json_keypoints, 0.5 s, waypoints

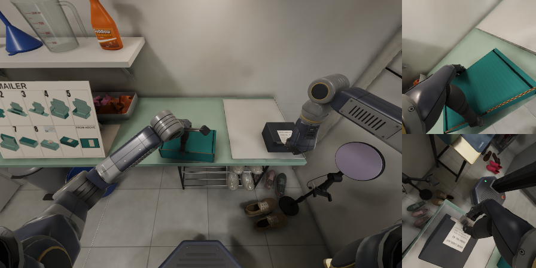R 475 -344 94, 51 0 -86, -86 0 -51, 5, tips 15 37 125, 24 57 126, 6 57 126, -10 41 66, -21 39 60. L 522 62 51, 2 0 -100, -99 11 -2, 96, tips 15 21 118, 21 -116 118, 4 -115 120, -12 -116 116, -28 -107 100. Base. Head 0 49. Camera 111 -1 561, 66 0 -75, 0 -100 0
{"right": {"points": [413.9, -344.5, 197.8, 485.2, -344.2, 100.4, 463.9, -344.2, 88.0], "thumb": [15.2, 37.0, 124.8], "index": [23.7, 56.6, 125.8], "middle": [6.0, 56.7, 125.6], "ring": [-9.7, 40.6, 66.3], "little": [-21.3, 39.4, 59.9]}, "left": {"points": [520.0, 62.5, 170.6, 464.4, 68.4, 49.6, 579.6, 55.5, 51.6], "thumb": [15.2, 21.4, 117.6], "index": [21.3, -116.3, 118.1], "middle": [4.5, -115.2, 119.9], "ring": [-12.3, -115.6, 116.5], "little": [-27.7, -106.9, 99.9]}, "base": [0.0, 0.0, 0.000], "head": [-0.001, 0.851]}

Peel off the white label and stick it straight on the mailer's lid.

{"right": {"points": [412.9, -344.2, 198.2, 482.0, -343.9, 99.6, 464.7, -343.9, 89.5], "thumb": [16.0, 50.4, 120.4], "index": [22.5, 49.0, 123.7], "middle": [6.1, 50.1, 123.3], "ring": [-9.7, 40.6, 63.3], "little": [-20.8, 39.4, 57.3]}, "left": {"points": [520.9, 62.2, 168.2, 463.6, 68.3, 48.0, 578.9, 55.8, 48.4], "thumb": [16.1, 15.6, 119.7], "index": [21.3, -107.1, 121.7], "middle": [4.4, -109.2, 121.6], "ring": [-12.3, -113.2, 117.4]}, "base": [-0.1, 0.1, 0.000]}
